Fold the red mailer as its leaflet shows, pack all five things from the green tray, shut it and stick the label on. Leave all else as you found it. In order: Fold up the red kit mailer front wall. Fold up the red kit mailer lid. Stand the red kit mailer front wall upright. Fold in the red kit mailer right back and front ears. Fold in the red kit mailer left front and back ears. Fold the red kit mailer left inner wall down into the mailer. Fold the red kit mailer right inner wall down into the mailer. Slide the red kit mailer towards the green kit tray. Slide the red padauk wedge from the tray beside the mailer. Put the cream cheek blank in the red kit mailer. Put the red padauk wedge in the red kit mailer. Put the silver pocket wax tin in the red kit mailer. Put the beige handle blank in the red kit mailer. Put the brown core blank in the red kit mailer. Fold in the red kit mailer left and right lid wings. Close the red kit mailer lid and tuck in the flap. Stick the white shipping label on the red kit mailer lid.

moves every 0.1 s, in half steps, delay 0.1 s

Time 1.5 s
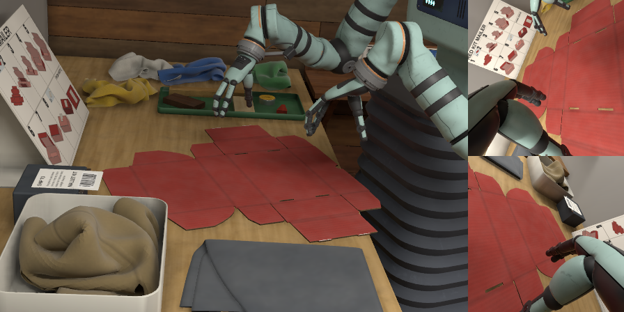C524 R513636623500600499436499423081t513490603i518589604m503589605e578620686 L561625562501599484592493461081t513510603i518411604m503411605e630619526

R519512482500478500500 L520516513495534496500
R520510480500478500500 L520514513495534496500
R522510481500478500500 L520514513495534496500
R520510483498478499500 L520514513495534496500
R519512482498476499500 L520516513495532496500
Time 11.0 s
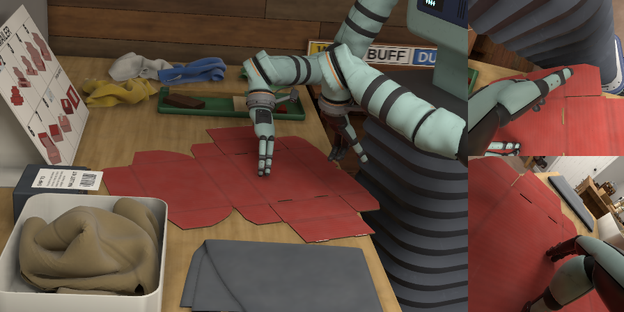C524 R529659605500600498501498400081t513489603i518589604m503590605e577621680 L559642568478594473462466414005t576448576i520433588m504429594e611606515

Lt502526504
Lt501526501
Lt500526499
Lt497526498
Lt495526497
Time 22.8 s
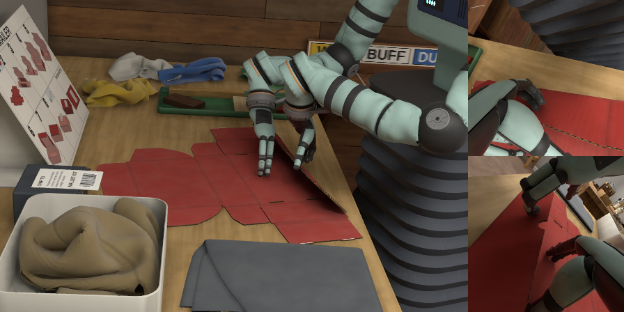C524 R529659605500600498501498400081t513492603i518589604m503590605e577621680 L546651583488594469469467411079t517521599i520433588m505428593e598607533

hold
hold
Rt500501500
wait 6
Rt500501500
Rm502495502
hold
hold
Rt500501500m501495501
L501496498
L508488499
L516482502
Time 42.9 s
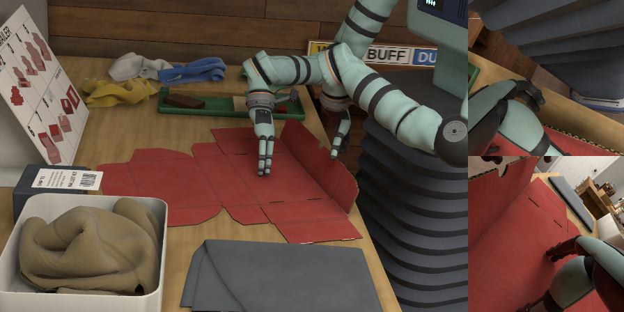C524 R529659605500600498501498400081t514494603i518589604m504590605e577621680 L565647587488594469469467411078t517521599i520433588m504429593e606610528

R503492500t499510502i500490501m500490500 L506468495
R504478501i500487500m500487500 L508446483501498498500e486478475
R504460501t499504500i500488500m500488500 L507428468504490495500
R504452501i500496500m500495500 L505430456508482493500
R506452499500502500500t500501499i500497500m500495500 L500450450510476490500
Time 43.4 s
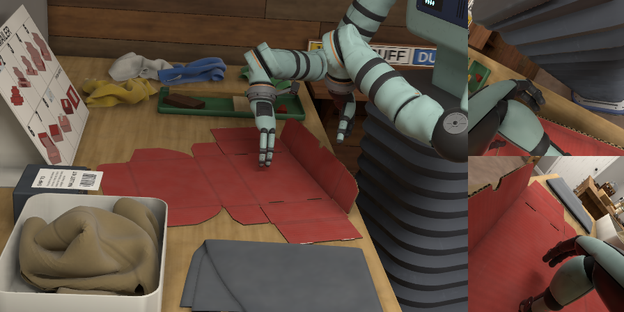C524 R529653605500600499501499400059t513504605i518574605m504576605e576620681 L566634583491595470473469409078t517521599i520433588m504429593e603605522

R505452494500504500500t500503500 L494470445511472488500
R503452490499508502500t500508500i500493500m500496500e490498493 L489482444512470487500e528492463
R502454484497512500500t500501500i500499500m500499500 L488486446512470487500
R503458480497514500500t500499500i500501500 L488486446511470488500
R504464478497516500500t500498500 L490488447510472487500
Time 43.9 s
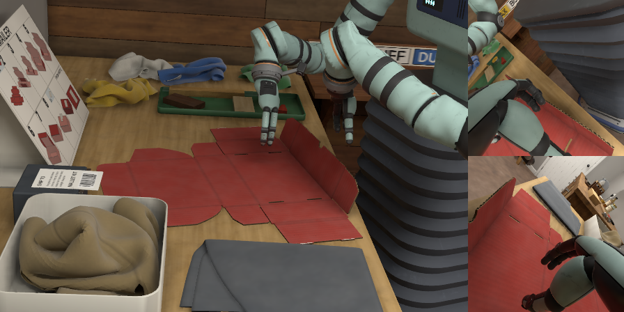C524 R529641603500600498494498400050t513508605i518570605m504572605e573619681 L564628568509598482497482402078t517521599i520433588m504429593e608600510

R507470478497518500500 L491488448510472487500
R507472478496516502500 L490488450511470488500e527496478
R506472479496516502500 L490488450511470488500
R504472478496518502500 L492488451511472488500
R504474478496516502500 L490488450511470488500
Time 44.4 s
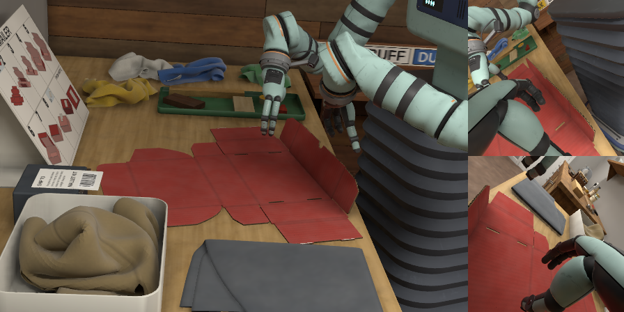C524 R531633597498600495478495403053t513507605i518572605m504572605e573620677 L561625554524597497522491403078t517521599i520433588m504429593e615598503

R504476478497516500500 L490488447511470488500
R506476479497518500500 L490486447511472488500
R506476479496518502500e511506468 L491486448511472488500
R506476479496516502500 L491486448512470487500
R506474479496516502500e489496484 L493488450511470488500
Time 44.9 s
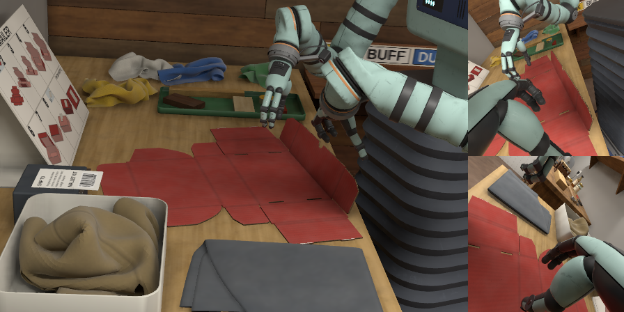C524 R531628591496600493464492407053t513507605i518572605m504572605e574621670 L559622542532594514545498411078t517521599i520433588m504429593e621594497

R506474479496516502500e480492490 L494488448511470488500
R506476479497516500500e485494484 L491486448511470488500
R506476479497516500500e483492482 L490486450511472488500
R506474479496518502500e477488488 L493488450511472488500
R506474479496518502500e474486491 L493488450511470488500
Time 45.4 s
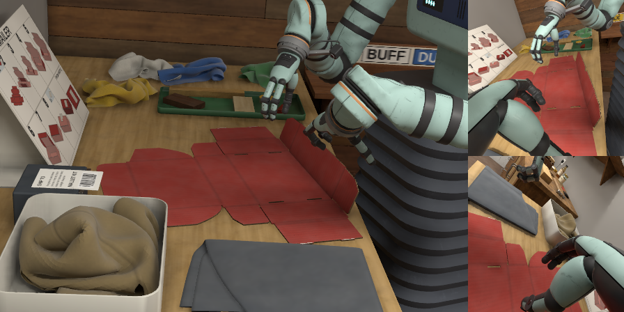C524 R533621584494599491448489415053t513507605i518572605m504572605e571620665 L556619527536586537571501429078t517521599i520433588m504429593e626590493

R506474482496516502500e474486488 L493488450511470488500
R506474482497516500500e474486485 L493486452511472488500
R506478482497514500500e475486484 L496486459510474490500
R504482485497510500500e480488487 L497490468508480493500
R502488494497508500500 L499494482504488495500
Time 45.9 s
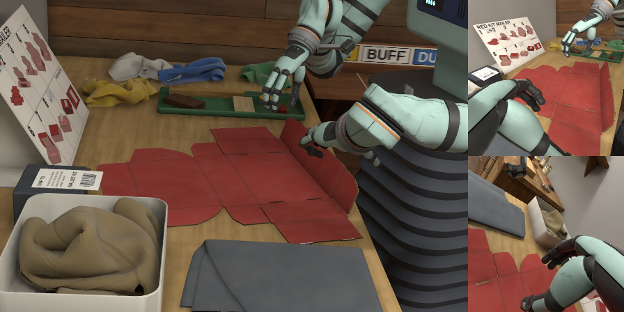C524 R534615578491599489436486424053t513507605i518572605m504572605e564616661 L554616514533577555587499450078t517521599i520433588m504429593e629587490

Re492496497 L499494494
R503496502 L502496501500498500500
hold
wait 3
R502496504
L501496506
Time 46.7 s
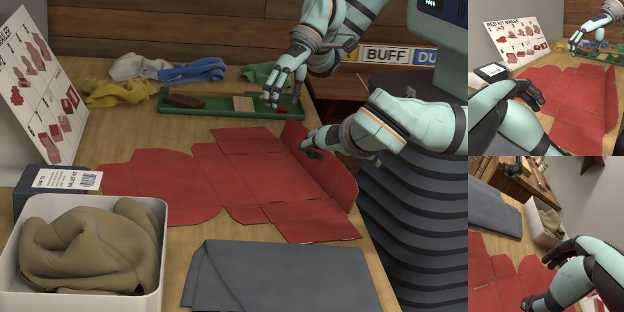C524 R534614577491599489434485426053t513507605i518572605m504572605e562615660 L554616512531576557589498454078t517521599i520433588m504429593e630587490

hold
hold
hold
B499501497
B494506487
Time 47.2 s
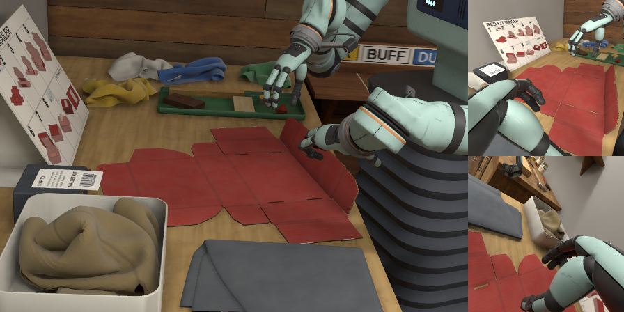C524 R534614577491599489434485426053t513507605i518572605m504572605e562615660 L554616512532576557589498454078t517521599i520433588m504429593e630587490

B487513472
B481520456
B476525444
B473529436
B472531433
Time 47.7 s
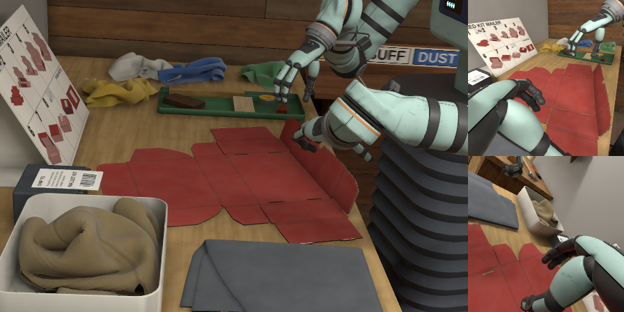C524 R542614587489599490424485437053t513507605i518572605m504572605e579615664 L552616520540576552581498441078t517521599i520433588m504429593e625587485

R497498500 B473530435
B475526442
B480521454
B486514468
B493507485
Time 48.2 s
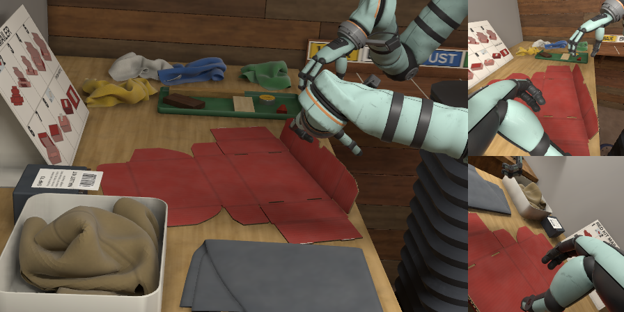C524 R556614596487599493412485454053t513507605i518572605m504572605e609615664 L551616528550576542566498425078t517521599i520433588m504429593e614587481

hold
hold
hold
hold
hold
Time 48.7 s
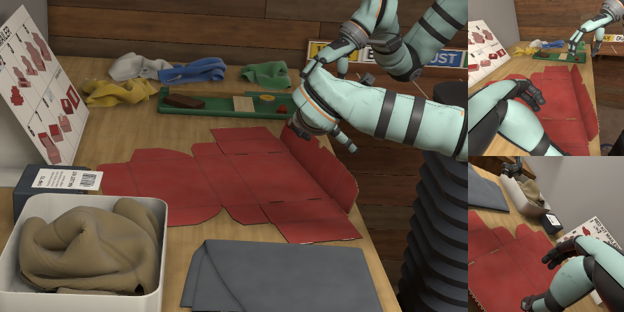C524 R556614598488599493411486456053t513507605i518572605m504572605e613615664 L550616530551576541565498424078t517521599i520433588m504429593e612587480

hold
hold
hold
hold
R502506501e504514491 L502506501e498502496
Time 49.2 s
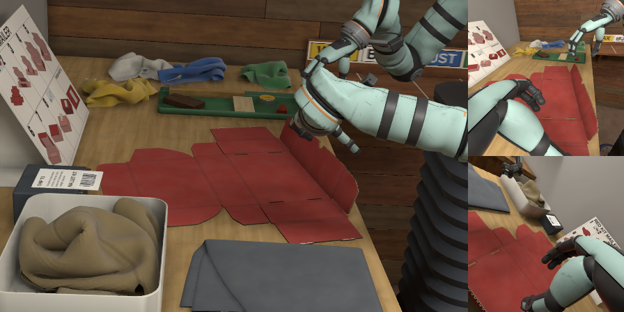C524 R556614597487599493412485456053t513507605i518572605m504572605e613615664 L551616529550576541565498424078t517521599i520433588m504429593e613587480

R503522500e513536480 L503522500e497510490
R503538500e518556473 L502536501e496524489
R500546503500500500500e520562473 L500546503e494534491
R500548503e520562473 L502548501e496536492
R500542503e519558472 L503542502e497534490
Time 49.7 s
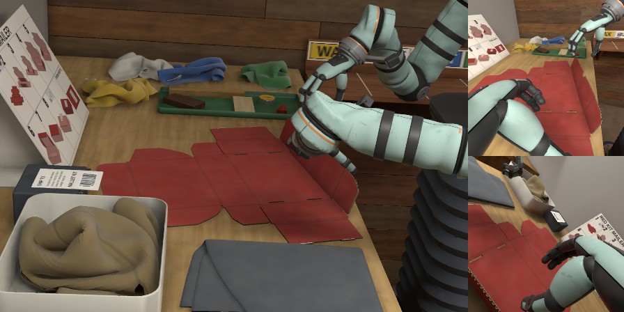C524 R556624597488599493412486455053t513507605i518572605m504572605e617625659 L550626529551576541565498424078t517521599i520433588m504429593e612591478

R503534502e517554468 L503534502e496532489
R504526501e516552459 L503524502e496528489
R504512501e516542452 L504510501e497518488
Re512520464 L503498502
hold
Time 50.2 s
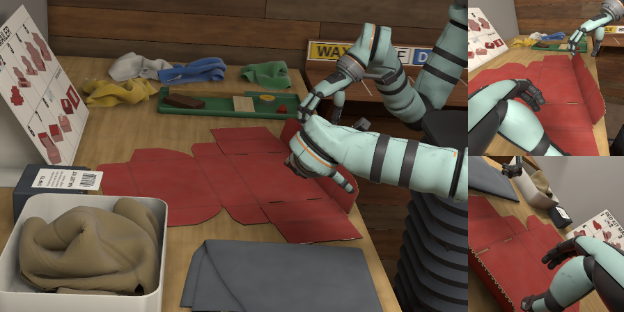C524 R556632597488599492412486456053t513507605i518572605m504572605e622640649 L551634529550576541565498424078t517521599i520433588m504429593e612599474

hold
hold
hold
Lt500501500i500498502
Lt499502499i499487506m500493502
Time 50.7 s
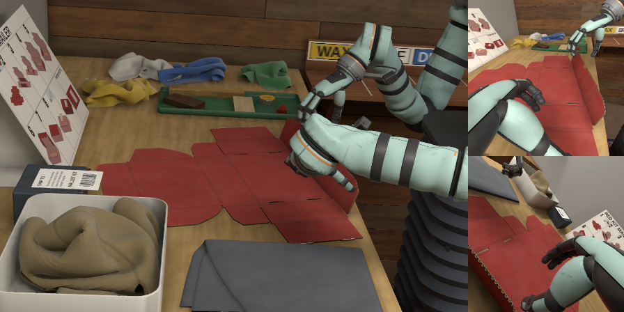C524 R556631597488599493412486456053t513507605i518572605m504572605e623640647 L551633529550576541565498424078t517521599i520432588m504429593e612599474

Lt497507495i499472506m500483502
Lt496510491i498465500m500470499
Li499472495m500470496
Lt498504495m500481496
Lt499502497i500494497m500489496
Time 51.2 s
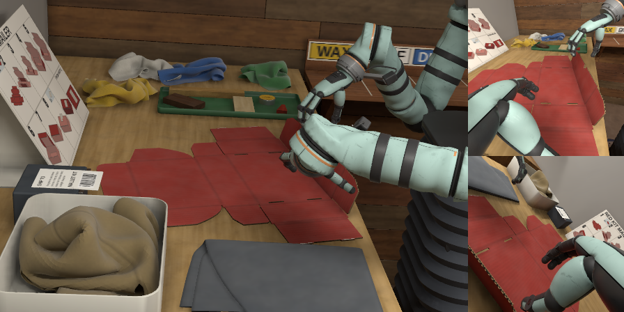C524 R556631597488599493412486456053t513507605i518572605m504572605e623640647 L551633529550576541565498424081t513530591i518393591m504397593e612599474

Lm500495498
Ri500499500
R506502502499504502500t500505500i500495500m500495500 L497506500502496497500
R509510502500508503500e508504513 L487518498506492495500
R514520498500514503500i500495500m500495500e506504525 L478530493509486492500
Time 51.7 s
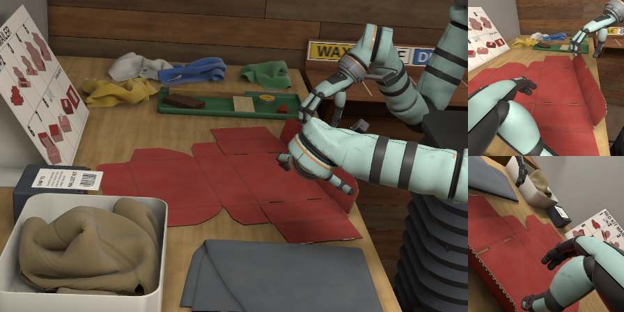C524 R557632597487599493411485457048t513509605i518569605m504570605e623641647 L550635529551574544567498425081t513531589i518390590m504390591e611600475

R518528496498518503500t500504500i500495500m500495500e508504533 L470540490512482487500
R518532496498518503500t500504500m500496500e505504536 L466546489515480486500
R517534498499514502500t500501500i500499500m500499500e500500537 L467548490515480486500
R511536498499510502500t500508499i500495499m500498499e493496540 L467548490515480486500
R507538500t500502500i500499500m500499500e486492542 L466546489514478488500e471528546
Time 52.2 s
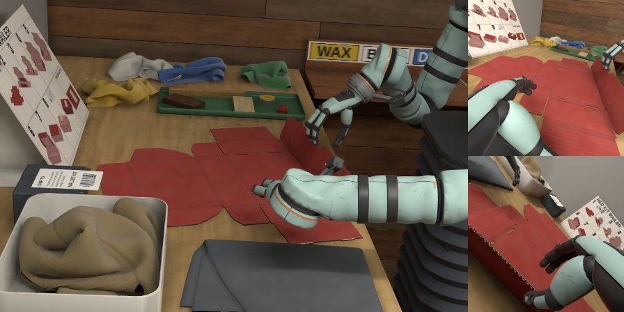C524 R561641596483598494406482471038t513514605i518564605m504564605e625641656 L541646527551560562578498437081t513531589i518390590m504390591e607607482

R503532502t500505499i500496500m500498500e484492538 L472540491511482488500
R502522504500500500500t500498500i500502500m500500501e484492528 L484528495507488490500e479518534
R502512501i500502500 L493514500504492495500
hold
hold
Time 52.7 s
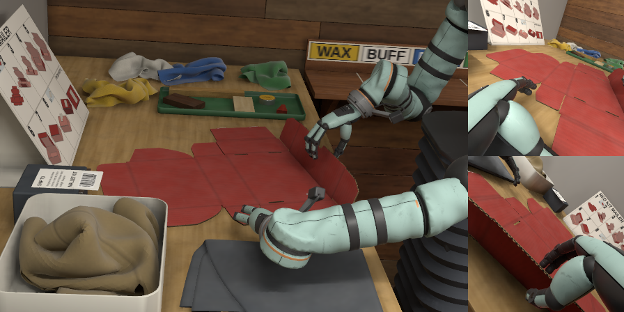C524 R561648596483598495406482472034t513516604i518563605m504563606e622640664 L535655525547550573585496447081t513531589i518390590m504390591e601612491

hold
Rm500499499
Rt500505500i500496500m500494499
Rm500495500
Ri500496500m500496500
Rt500503500i500496500m500496500
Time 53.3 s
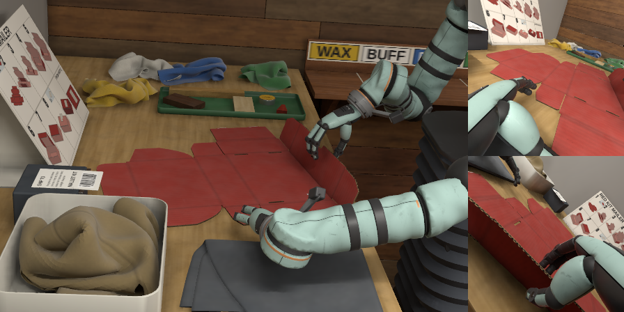C524 R561648596483598495406482472029t513519604i518560605m504559605e622640664 L535655525547550572585496447081t513531589i518390590m504390591e601612491

Rt500503500i500496500m500495500
Rt500503500i500496500
Rt500504500i500496500m500495500
Rt500504500i500496500m500495500
Rt500504500i500496500m500495500
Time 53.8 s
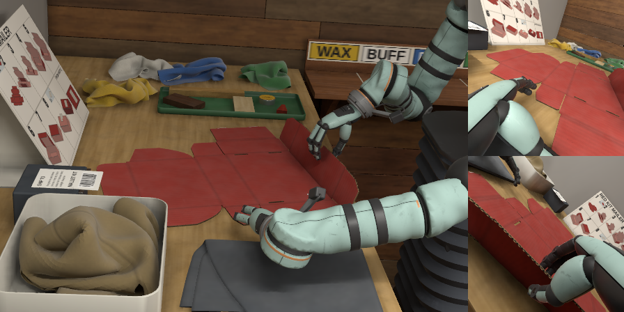C524 R561648596483598495406482472018t513523604i518555605m504553605e622640664 L535655525547550572585496447081t513531589i518390590m504390591e601612491

Rt500504500i500496500m500495500
Rt500504500i500496500m500495500
Rt500504500i500495500m500495500
Rt499504500i500495500m500495500
Rt499504500i500495500
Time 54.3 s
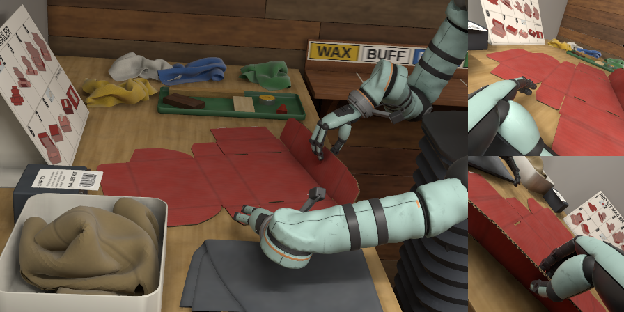C524 R561648596483598495406482472005t513529604i518549605m504546605e622640664 L535655525547550572585496447081t513531589i518390590m504390591e601612491

Rt500501500i500495500m500500499
Rt501507497i500496498m500497498
Rt502518492i499490494m500493496
Rt503528486i499484491m500489495
Rt503527486i499484491m501490494
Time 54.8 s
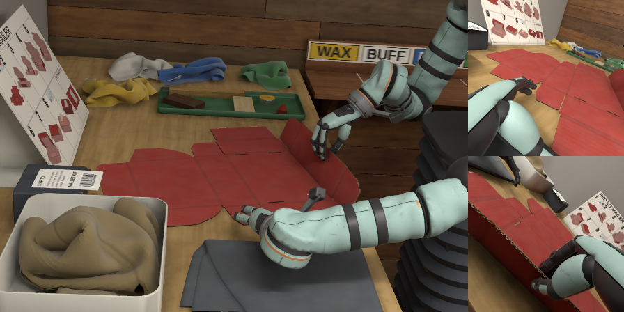C524 R561648596483598495406482472000t513532604i518543605m503543605e622640664 L535655525547550572585496447081t513531589i518390590m504390591e601612491

Rt504527486m502490494
Rm502489494
hold
hold
R503486502
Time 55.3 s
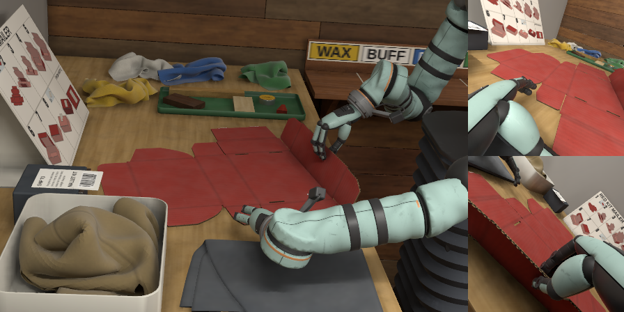C524 R561648596483598495406482472000t513533604i517542604m505543605e622640664 L535655525547550572585496447081t513531589i518390590m504390591e601612491

R503472502e492498491
R506458502497500498500e480494493
R508450503495500496500e474490495
R510446507494500495500e472488497
R514446508494500495500e474488498
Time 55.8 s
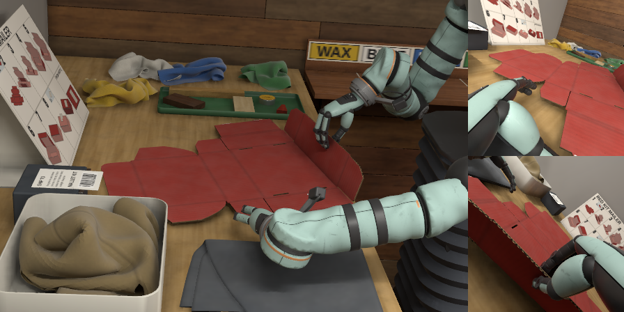C524 R562640596484598493405483472000t513533604i516542604m505543605e619639663 L535655525547550572585496447081t513531589i518390590m504390591e601612491

R516446509494500495500e475490496
R516446509492500494500e476490492
R516448509493500492500e476490489
R516448509493500492500e474488488
R516448509492500494500e474488485
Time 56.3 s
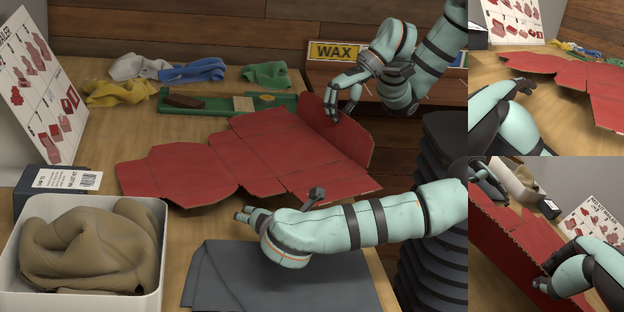C524 R566626598489598486405486473000t513533604i516542604m505543605e612636661 L535655525547550572585496447081t513531589i518390590m504390591e601612491

R515448506492500494500e473488482
R512460507494500495500e478488483
R508472506e484490491
R505484504498500499500
hold
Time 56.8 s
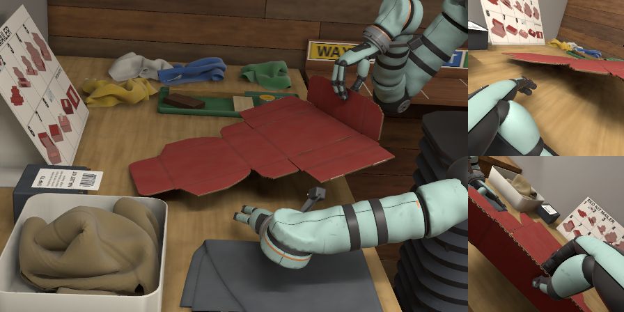C524 R569615599494598480404489474000t513533604i516543604m505542605e607633658 L535655525547550572585496447081t513531589i518390590m504390591e602612491

hold
R503496502 L497498518
L492500534
L488502549
L486502559
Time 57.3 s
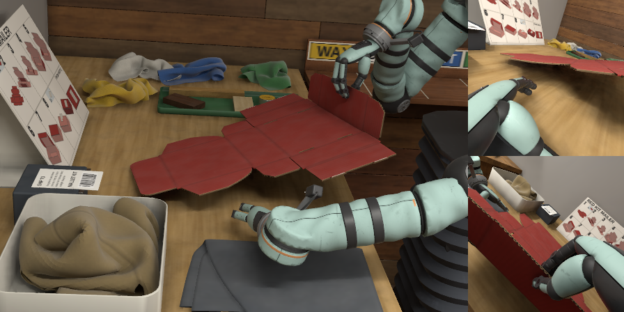C524 R569615599494598480404489474000t513533603i516543604m505542605e607633657 L534655528547550572585496447081t513531589i518390590m504390591e601613492

L485502564
L484502565
L482504564
L482504561
Ri500486493 L486502549
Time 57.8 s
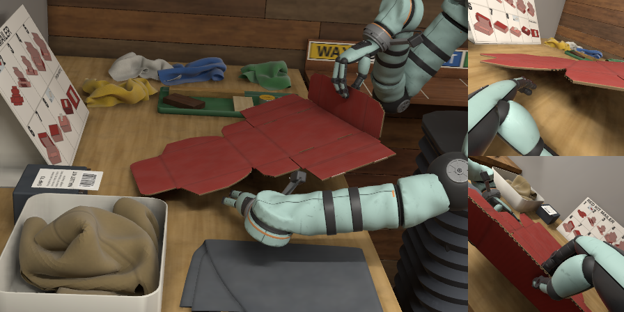C524 R569615599494598480404489474000t513533603i516543604m505542605e607633657 L529657546547550572585496447081t513531589i518390590m504390591e596615500

L492500534
L498498516
hold
hold
L503496502
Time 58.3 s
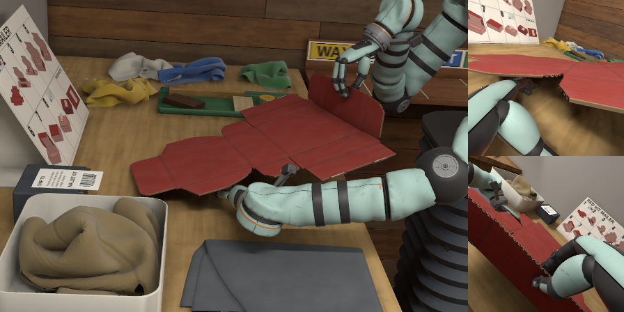C524 R569615599494598480404489474000t513533603i517543604m505543605e607633657 L527658553547550572585496447081t513531589i518390590m504390591e594616505

R503498502
R506508502502500501500e497496520
R510520503502500504500
R512530504504500508500e507500548 L502496501
R513538502503500510500
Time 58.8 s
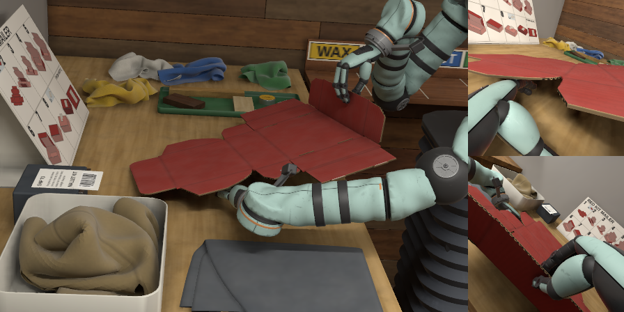C524 R570618599492598481404487474000t513533603i517543604m505543605e607633661 L527658553547550572585496447081t513531589i518390590m504390591e594616505

R513542502503502510500
R515542504504502511500
R515542504504500511500m500488493
R515542504503500510500
R512542504503500510500e508492536
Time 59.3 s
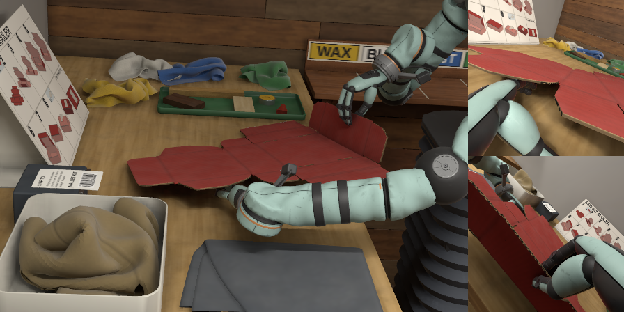C524 R573630600482597485406479474000t513533603i517543604m503542605e612633673 L527658553547550572585496447081t513531589i518390590m504390591e594616505

R512544504506500509500t503527486m502491495
R512544501506500509500
R512544501503500510500
R510544503502502507500t501527486m498488493e504494521
R509540502502502507500
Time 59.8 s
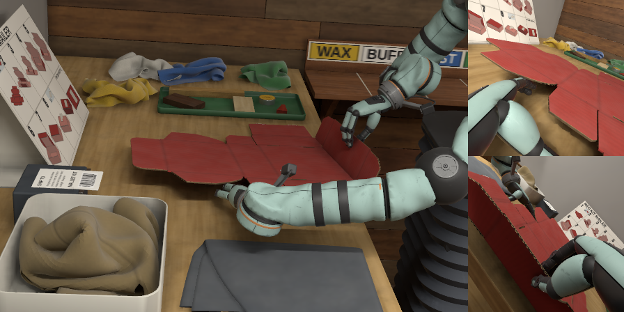C524 R576643600473596489408471473000t515533604i517543604m507542605e615633681 L527658553547550572585496447081t513531589i518390590m504390591e594616505

R506530502
R506520502m499490494
R504510501500498500500
hold
hold
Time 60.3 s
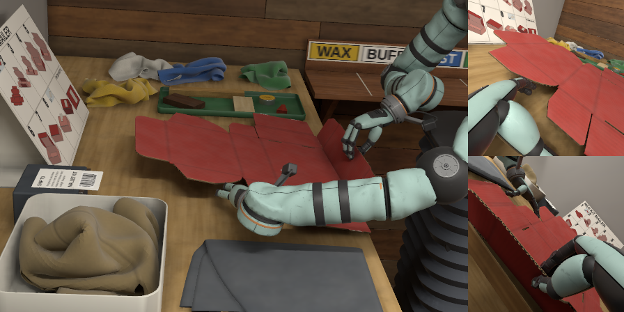C524 R577649601470595490409468473000t514533604i517543604m505542605e616632683 L527658553547551572585496447081t512531589i518390590m504390591e594616505

Rm499489493
Rt500521490i500490495m499491494
Rt500508498i500496499m500497499
Rt500499500i500501500m502501501
Rm503502501 Li500500501
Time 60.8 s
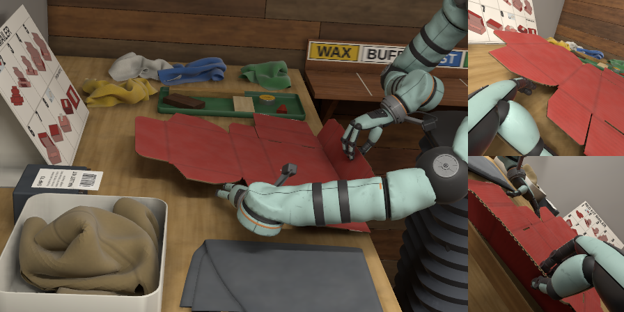C524 R577649600470595490409468473000t514532604i518543604m503541604e616632683 L527658553547550572585496447081t512531589i518390590m504390591e594616505

Rt500499499i500502500m501503500
Rt500499499i500503500m501503500
Rt500495499i500507500m501508500
Rt499491501i500512501m500512501 Li501500500
Rt499494501i500510501m500509501 Li501500499
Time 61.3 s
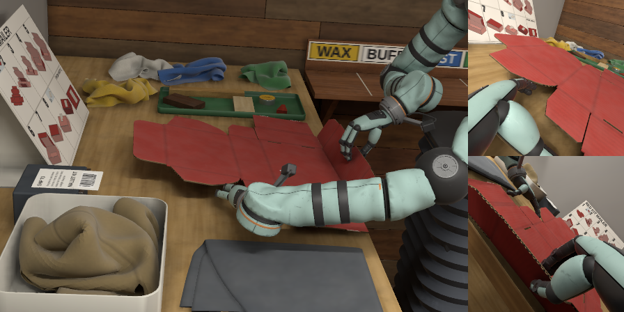C524 R576650600470595490409469473006t514528603i517547604m506546604e616632683 L526658553547550572585496447081t512531589i517390590m504390591e594616505

Rm498506501
Rm499503500 Li501500499
Rm498502500
hold
hold
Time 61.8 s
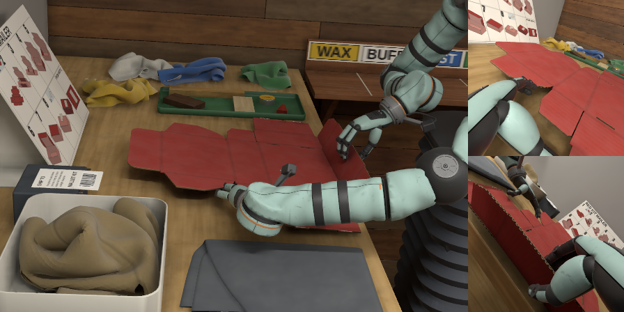C524 R576650600470595490409469473022t513522604i517557605m504557605e616632683 L526658553547550572585496447081t512531589i518390590m504390591e594616505

R503494502
R506486502 Li499500500
R509478504502502501500
R510474503
R512472501500500500500
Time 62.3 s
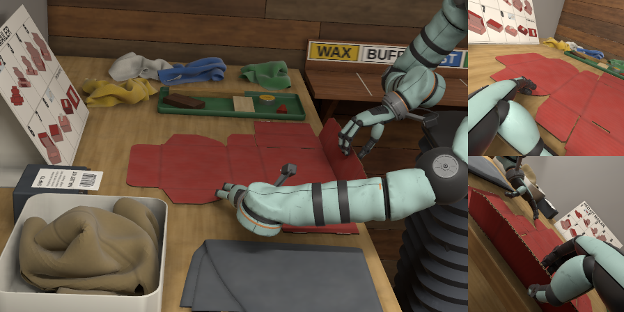C524 R577647601470595491409469473022t513522604i517557605m503557605e617633683 L526658553547550572585496447081t512531589i518390589m504390591e594616505

R513472502e499502494
R512476504
R506484502
hold
R503498500
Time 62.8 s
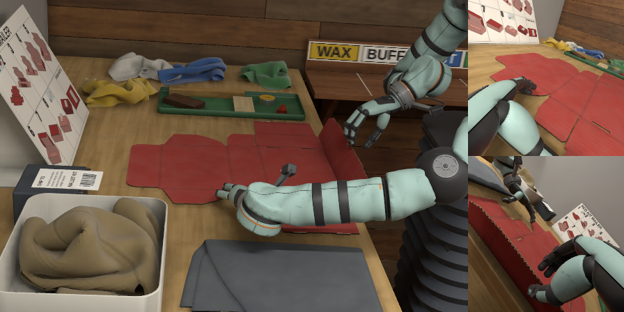C524 R580642601470595491409469473022t513522604i517557605m503557605e618634681 L527658553547550572585496447081t512531589i517390589m504390591e594616505

hold
R500498500t500503500i500497500m500497500
R490494497501500498500t500505500i500495500m500495500
R476492492501502496500i500495500m500495500
R462492487500502493500t500505500i500495500m500495500
R455492484502502491500t499504500i500495500m500495500e466490475
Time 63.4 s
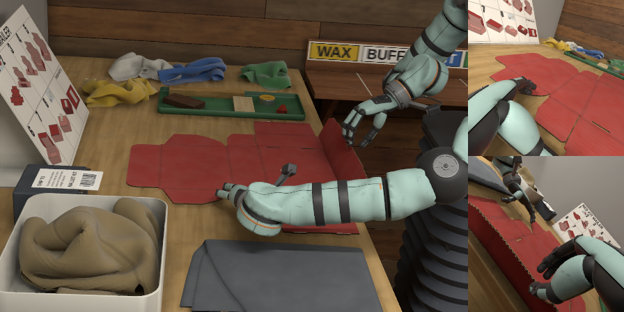C524 R578641601471595491408470473015t513525605i517554605m503553605e616634679 L527658553547551572585496447081t512531589i517390589m504390591e594616505

R452498484503502492500t499504500i500495500m500495500
R455510486503502492500t500504500i500494500m500494500
R467526490500502493500t500505500i500494500m500494500
R476538492501500496500t500505500i500495500
R482544494501500496500m500499500e485492504
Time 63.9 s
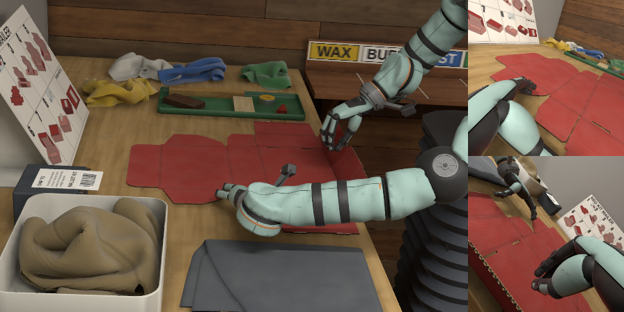C524 R565644596480598494406479475000t513532605i517545606m503545606e609632673 L526658553547550572585496447081t512531589i517390589m504390591e594616505

R485544496501500496500t501508497i500493497m500496498
R490534497t502518492i499486494m500493496
R494520498t504528485i498480490m501490494
R498512499500502500500t505528484i498480489m501491495
R501510498t505526485i498480489
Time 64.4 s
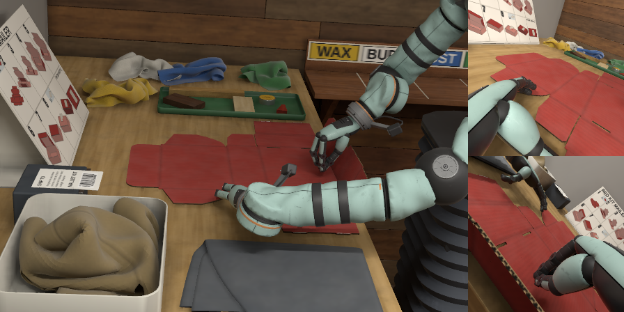C524 R561655595482598495405482475000t511538603i517542605m503540604e607631674 L526658553547550572585496447081t512531589i517390589m504390591e594616505

R503510500
R502510501
R500508503i498483491
R502508504
R503506502
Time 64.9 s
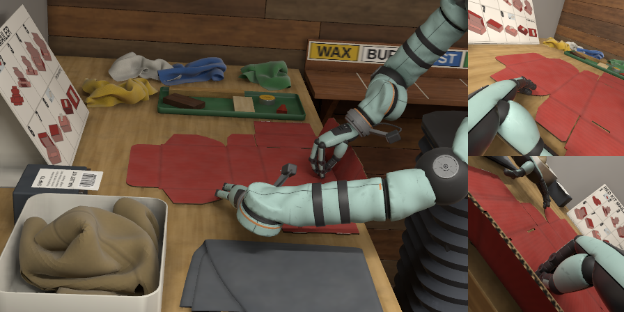C524 R561658594482598495405482475000t512540602i518539604m505540604e608631673 L526658553547550572585496447081t512531589i517390589m504390591e594616505

R502504501t505522488i498484491m499492496
R502506501
R503508500t505523487i498483491
R502512497t504524486m498492495
hold
